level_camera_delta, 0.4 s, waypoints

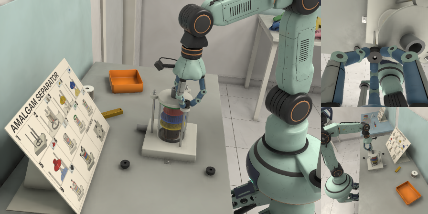R 111 476 855, 0 100 0, 48 0 87, 23, tips 0 -18 146, 17 10 146, -18 10 146. Base. Camera 685, 4 51 86, 100 -7 0

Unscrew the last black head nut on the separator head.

R500499500500397500485t500515492i482489489m520490489 B500500500
